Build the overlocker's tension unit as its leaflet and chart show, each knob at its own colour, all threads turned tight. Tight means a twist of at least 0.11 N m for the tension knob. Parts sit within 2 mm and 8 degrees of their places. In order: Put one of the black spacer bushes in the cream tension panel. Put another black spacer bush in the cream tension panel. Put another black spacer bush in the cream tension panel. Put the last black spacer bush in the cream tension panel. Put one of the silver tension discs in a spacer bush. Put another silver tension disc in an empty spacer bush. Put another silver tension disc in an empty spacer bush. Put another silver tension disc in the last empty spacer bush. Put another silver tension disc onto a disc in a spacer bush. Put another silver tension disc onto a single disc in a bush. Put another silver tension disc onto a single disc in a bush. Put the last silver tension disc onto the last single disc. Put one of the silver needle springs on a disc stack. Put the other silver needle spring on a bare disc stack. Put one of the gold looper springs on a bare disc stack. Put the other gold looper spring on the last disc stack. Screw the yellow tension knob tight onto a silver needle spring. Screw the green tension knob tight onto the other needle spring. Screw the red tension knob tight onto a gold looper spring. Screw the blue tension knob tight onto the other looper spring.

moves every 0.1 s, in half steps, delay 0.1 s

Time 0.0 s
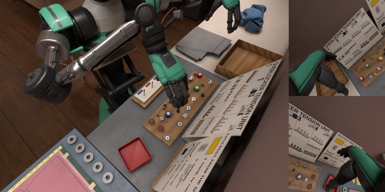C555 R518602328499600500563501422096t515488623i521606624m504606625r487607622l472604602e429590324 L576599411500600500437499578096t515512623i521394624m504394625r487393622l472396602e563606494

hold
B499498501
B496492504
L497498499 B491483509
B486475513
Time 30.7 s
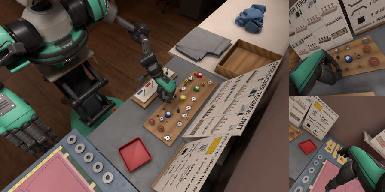C555 R428602296499600501577501436096t515488623i521606624m504606625r487607622l472604602e335594303 L518662366496599490410501543004t515468624i516441625m506456567r490459560l479459554e491639462

L458456571t500494499i500506498e504480563
L454470579t500493498i501508497m500500499r500499498l500500499
L456482574t500492498m500499498l500500498
L465490562t500491497i501509497m500500497r500499498
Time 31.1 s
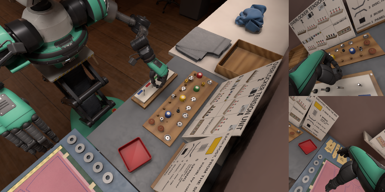C555 R428602296499600501577501436096t515488623i521606624m504606625r487607622l472604602e335595303 L509656381496599490410501543004t515468624i516442625m507456566r490458558l478459553e490635477

L474498543t500490497m500500497r500499498l500499498
L484500526m500500498
L494502511t500492498i501508498
Lt501496499i501505499
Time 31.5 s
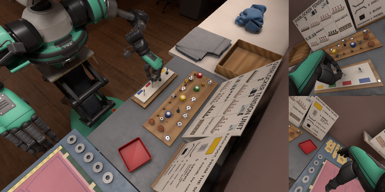C555 R428602296499600501577501436096t515488623i521606624m504606625r487607622l472604602e335595303 L506656386495599490410500543004t515467624i516442625m507456563r490457557l478458551e489633484

Lt501497500i501504499m500500502r500501501l501501502
Lm500500503r500501502
Lt500496499r500501503l501501502
Lm500500502l500501502
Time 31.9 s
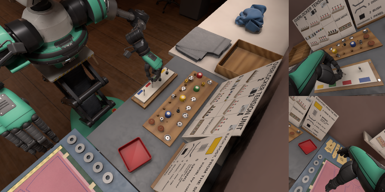C555 R428602296499600500577501436096t515488623i521606624m504606625r487607622l472604602e335595303 L506656386495599490410500543004t515468625i516442626m507456566r490458559l479459553e489633484

hold
hold
L500500500
L500504500
L502508499
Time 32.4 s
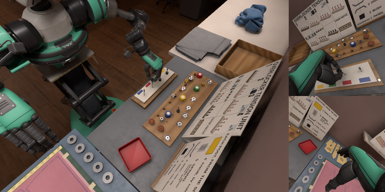C555 R428602296499600500577501436096t515488623i521606624m504606625r487607622l472604602e335594303 L506656386495599490410500543004t515468624i516442626m507456567r490458560l478460554e489633484

L502508499
L500506500
L498506501
L500508500
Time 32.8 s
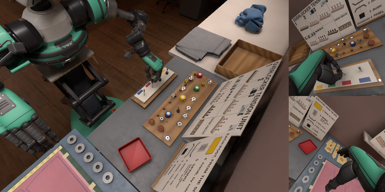C555 R428602296499600500577501436096t515488623i521606624m504606625r487607622l472604602e335595303 L506658386495599490410500543004t515468624i516442626m507456567r490458560l478460554e488633484

L500510500
L500512500
L501512502
L501512502
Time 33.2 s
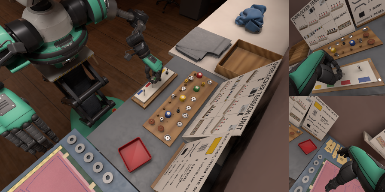C555 R428602296499600500577501436096t515488623i521606624m504606625r487607622l472604602e335595303 L506660386495599490410500543004t515468624i516442626m507456567r490458560l478460554e488634485

L500510500
L500510500
L498510501
L498512501
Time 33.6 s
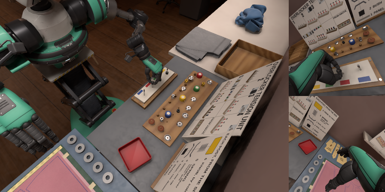C555 R428602296499600500577501436096t515488623i521606624m504606625r487607622l472604602e335595303 L506663386495599490410500543004t515468624i516442626m507456567r490458560l478460554e487634485

L500510500
L500510500
L500510500
L500512500
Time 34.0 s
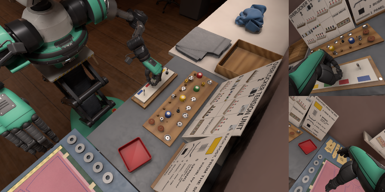C555 R428602296499600500577501436096t515488623i521606624m504606625r487607622l472604602e335595303 L506665386495599490410500543004t515468624i516442626m507456567r490458560l478460554e487635486

L500512500
L500510500
L500510500
L500512500
